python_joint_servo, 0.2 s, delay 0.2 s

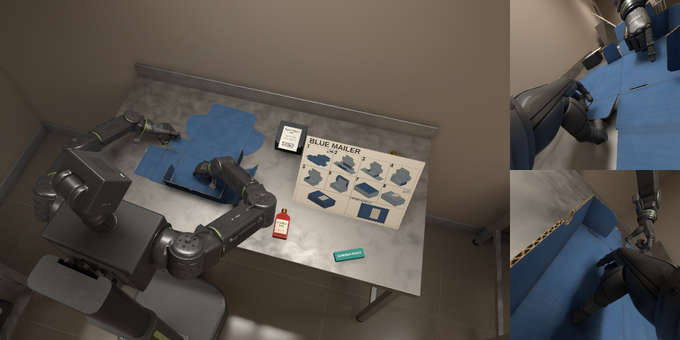R joints 62 26 -96 79 95 -36 -44, 486 -7 11, 1 2 -100, 11 99 2, 62, tips 14 -13 103, 12 87 104, 5 36 62, -8 34 55, -18 33 50. L joints 53 32 -72 40 141 -53 -89, 596 191 23, 3 -40 -92, -48 80 -36, 22, tips 12 -17 89, 13 -65 92, 6 -37 62, -8 -34 55, -18 -33 50. Torso joints 782. Base. Camera -162 -494 1444, 46 19 -87, 37 -93 0
right.servo_j([1.086, 0.459, -1.679, 1.372, 1.656, -0.620, -0.762])
right.gripper.move(0.062)
right.move_thumb(0.014, -0.013, 0.103)
right.move_index(0.012, 0.087, 0.104)
right.move_middle(0.005, 0.036, 0.062)
right.move_ring(-0.008, 0.034, 0.055)
right.move_little(-0.018, 0.033, 0.050)
left.servo_j([0.924, 0.554, -1.262, 0.696, 2.454, -0.933, -1.555])
left.gripper.move(0.022)
left.move_thumb(0.012, -0.017, 0.089)
left.move_index(0.013, -0.065, 0.092)
left.move_middle(0.006, -0.037, 0.062)
left.move_ring(-0.008, -0.034, 0.055)
left.move_little(-0.018, -0.033, 0.050)
torso.move(0.782)
base.move(0.000, 0.000, 0.000)

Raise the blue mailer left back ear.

right.servo_j([1.071, 0.435, -1.685, 1.329, 1.661, -0.627, -0.785])
right.gripper.move(0.047)
right.move_thumb(0.011, 0.006, 0.107)
right.move_index(0.015, 0.076, 0.107)
right.move_little(-0.018, 0.033, 0.049)
left.servo_j([0.920, 0.605, -1.208, 0.900, 2.340, -0.854, -1.387])
left.move_thumb(0.018, -0.017, 0.088)
left.move_index(0.013, -0.066, 0.092)
left.move_middle(0.006, -0.036, 0.062)
left.move_little(-0.018, -0.033, 0.049)
torso.move(0.780)
